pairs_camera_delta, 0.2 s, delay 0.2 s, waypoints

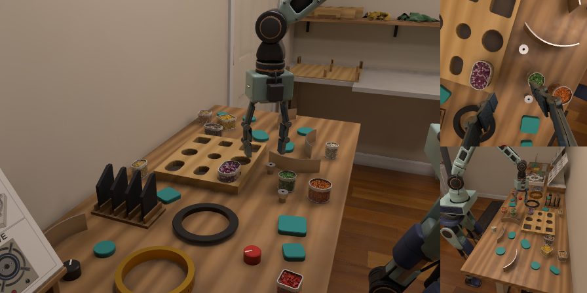R 108 1 920, -1 91 41, 98 -8 21, 72. Base. Camera 496, 0 -91 -41

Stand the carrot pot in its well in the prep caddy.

position x=+39 y=+5 z=-11 rotation rx=+0.0 ry=-13.6 rz=-6.7
